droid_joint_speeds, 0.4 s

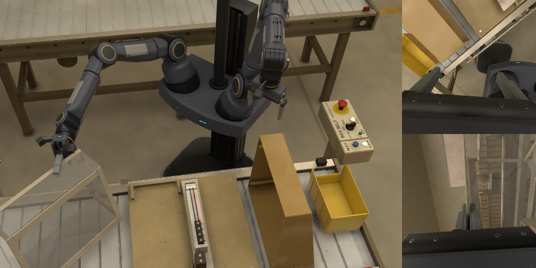R joints 9 66 26 47 81 26 -38, 835 -68 372, 79 61 3, 2 2 -100, 4. L joints 48 -23 22 97 -10 94 -29, 249 370 458, 0 0 -100, 0 -100 0, 110. Torso joints 530. Camera 1305 833 1628, -54 -37 -76, -59 81 2

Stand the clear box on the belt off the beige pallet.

[0.11, 0.22, 0.09, -0.01, 0.12, 0.01, -0.33, 1.00, 0.00, 0.00, 0.00, 0.00, 0.00, 0.00, 0.00, 0.00, 0.000]
